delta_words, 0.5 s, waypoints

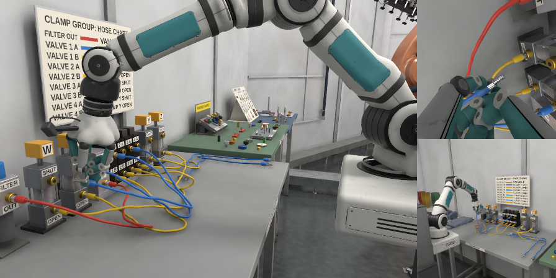R -266 237 668, -21 98 5, 5 -4 100, 13, tips 0 -13 148, -20 6 93, 8 12 149, -9 13 149, 12 4 124. Base. Camera 393, 0 22 98, 100 -1 0

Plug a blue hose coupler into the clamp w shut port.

R left 32 down 12 away 25 cw 11 tipright 2 close 13t500505498i500500500m499497499r500497499l500500500
